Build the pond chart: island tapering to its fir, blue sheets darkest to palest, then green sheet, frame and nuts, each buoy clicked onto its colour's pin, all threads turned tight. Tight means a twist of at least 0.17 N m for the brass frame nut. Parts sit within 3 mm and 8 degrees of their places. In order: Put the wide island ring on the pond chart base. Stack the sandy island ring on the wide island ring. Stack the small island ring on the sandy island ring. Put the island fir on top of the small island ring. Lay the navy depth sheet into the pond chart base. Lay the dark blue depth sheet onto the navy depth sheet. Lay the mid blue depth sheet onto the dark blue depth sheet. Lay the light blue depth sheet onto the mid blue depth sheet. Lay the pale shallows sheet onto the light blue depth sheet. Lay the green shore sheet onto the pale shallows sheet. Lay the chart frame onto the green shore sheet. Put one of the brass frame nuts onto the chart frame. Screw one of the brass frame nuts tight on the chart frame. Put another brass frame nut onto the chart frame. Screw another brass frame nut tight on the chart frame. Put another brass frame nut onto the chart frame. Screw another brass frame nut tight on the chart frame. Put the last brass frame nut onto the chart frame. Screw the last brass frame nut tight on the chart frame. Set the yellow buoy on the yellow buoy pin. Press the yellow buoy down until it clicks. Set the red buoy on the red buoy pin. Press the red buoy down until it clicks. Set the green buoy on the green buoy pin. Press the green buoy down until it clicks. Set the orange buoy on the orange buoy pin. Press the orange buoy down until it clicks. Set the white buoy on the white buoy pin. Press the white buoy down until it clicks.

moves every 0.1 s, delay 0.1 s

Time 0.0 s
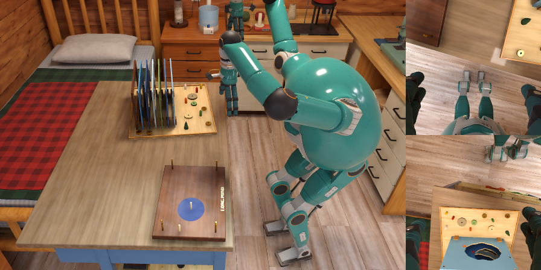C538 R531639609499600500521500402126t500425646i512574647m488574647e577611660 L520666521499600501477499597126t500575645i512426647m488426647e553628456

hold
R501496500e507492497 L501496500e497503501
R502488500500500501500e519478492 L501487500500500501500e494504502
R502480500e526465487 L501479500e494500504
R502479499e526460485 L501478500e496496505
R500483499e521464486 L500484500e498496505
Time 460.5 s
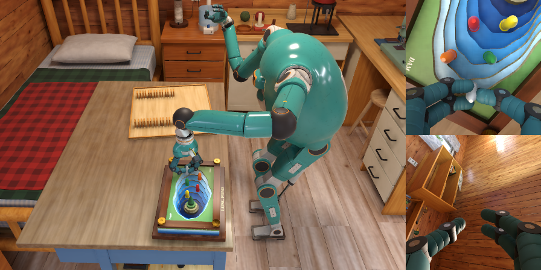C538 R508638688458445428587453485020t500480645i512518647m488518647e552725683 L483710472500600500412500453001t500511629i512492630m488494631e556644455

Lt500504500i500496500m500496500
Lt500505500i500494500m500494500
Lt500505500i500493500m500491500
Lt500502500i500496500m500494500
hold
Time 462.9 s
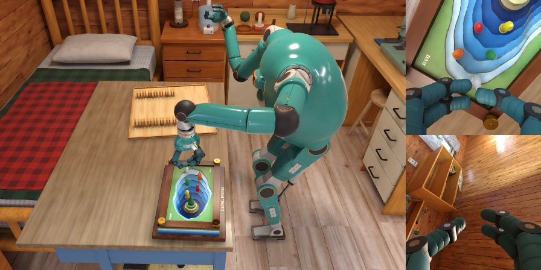C538 R508638688458445428587453485020t500480645i512518647m488518647e552725683 L485703473500600501412500453003t500511629i512491631m488491631e557642455

Lt500496500i500504500m500504500
Lt500496500m500503500
L500501500t500497498i500503498m500503498
L500504500t500492495i500507496m500507496
L500508500t500488491i500511493m500511493
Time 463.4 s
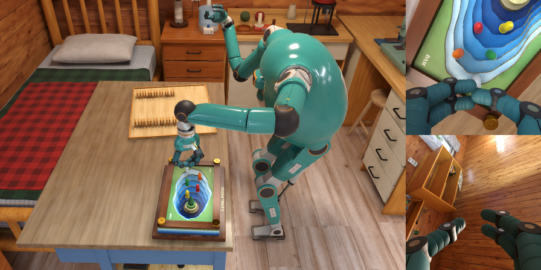C538 R508638688458445428587453485020t500480645i512518647m488518647e552725683 L485704473500600501412500453000t500506629i512496630m488496630e557642455

L500509500t500492495i500507496m500507496
L500509500t500498499i500502499m500503499
L501511501t500502502i500500501m500500501
L501514500500500500500t500497499i500504498m500504498
Lt500492495i500508495m500508495
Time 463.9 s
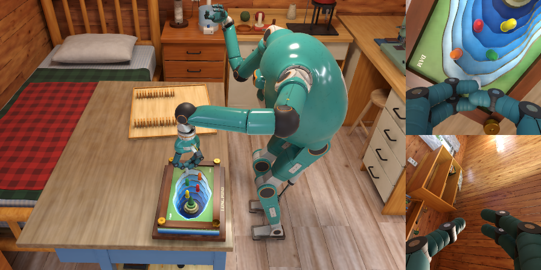C538 R509638688458444428587453485020t500480645i512518647m488518647e553725682 L485706473499600500412499452000t500503625i512498629m488498629e557642455

Lt500491495i500509495m500509495
L501512500i500508496m500508496
Lt500492497m500507497
L502509500t500493497i500506497
L502502500m500506497
L502492501
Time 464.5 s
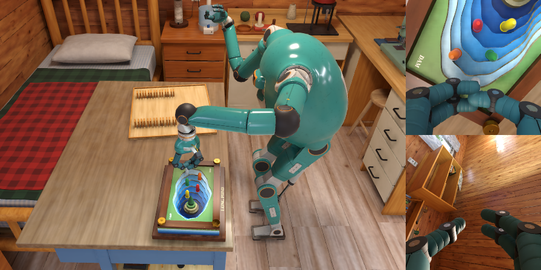C538 R508638688458444428587453485020t500480645i512518647m488518647e553725682 L485706473499600500412499452000t500503624i512499627m488499627e558642455

L506479505t500493496
L511468511t500496496i500504497m500503497
L518463518t500506501i500493501m500493501
L524462525t500523504i500478504m500478504
L527462527t500531506i500466505m500467505
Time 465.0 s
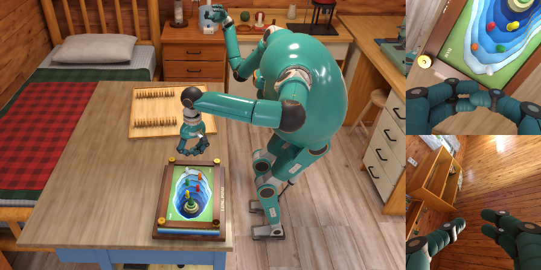C538 R508638688458444428587453485020t500480645i512518647m488518647e552725683 L491692479499600500412499453000t500506625i512496628m488496628e561637455

L527462527t500527505i500473503
L525464526
L522469522t500506501
L516477516m500498500
L510486510t500499499i500501500m500500499
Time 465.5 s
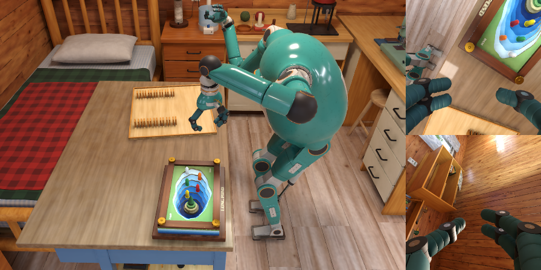C538 R508638688458444428587453485020t500480645i512518647m488518647e552725683 L504673492499600500412499453054t500537631i512465632m488465633e568630456

L504494505i500501500
Lm500501500
L500500500t500499500
Lm500501500
Li500501500
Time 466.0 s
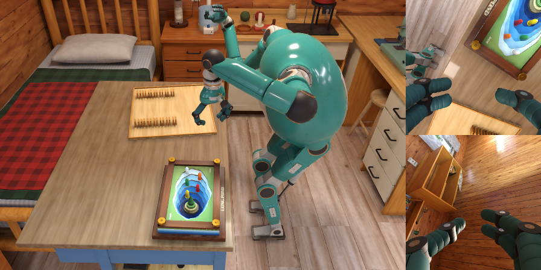C538 R508638688458445428587453485020t500480645i512518647m488518647e552725683 L506671494499600501412500453052t500535631i512466632m488466632e568630456

Lt500499500
hold
hold
hold
hold
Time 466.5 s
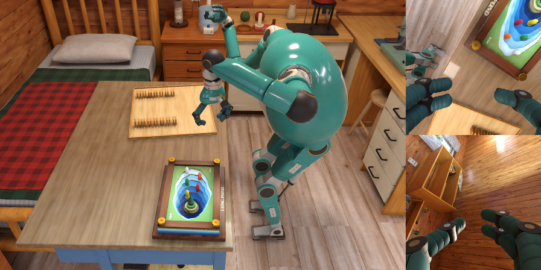C538 R508638688458445428587453485020t500480645i512518647m488518647e552725683 L506671494500600501412500453051t500534631i512467632m488466632e568630456

hold
hold
hold
hold
hold
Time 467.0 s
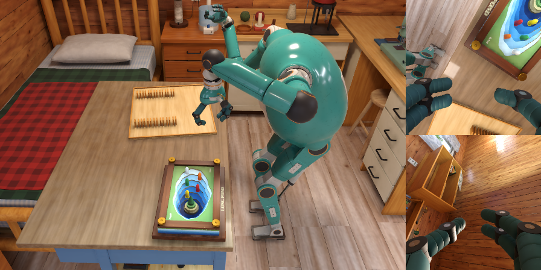C538 R508638688458445428587453485020t500480645i512518647m488518647e552725683 L506671494500600501412500453051t500534631i512467632m488466632e568630456

done
